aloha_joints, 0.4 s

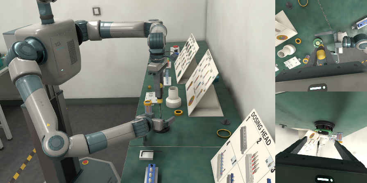R joints 40 30 -59 88 -71 42 -69, 606 41 78, 8 94 -33, -100 8 0, 124. L joints 88 17 -86 92 88 -94 70, 613 17 230, 0 0 -100, -9 -100 0, 29. Torso joints 763. Base. Camera 963 -1026 780, -37 82 -44, 93 37 -9
[1.542, 0.295, -1.494, 1.604, 1.544, -1.641, 1.219, 0.22, 0.698, 0.519, -1.023, 1.538, -1.235, 0.736, -1.198, 0.97, 0.763, 0.000, 0.000, 0.000]

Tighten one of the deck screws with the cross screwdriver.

[1.542, 0.295, -1.494, 1.604, 1.544, -1.641, 1.219, 0.00, 0.709, 0.481, -1.105, 1.465, -1.332, 0.716, -1.157, 0.97, 0.763, 0.000, 0.000, 0.000]
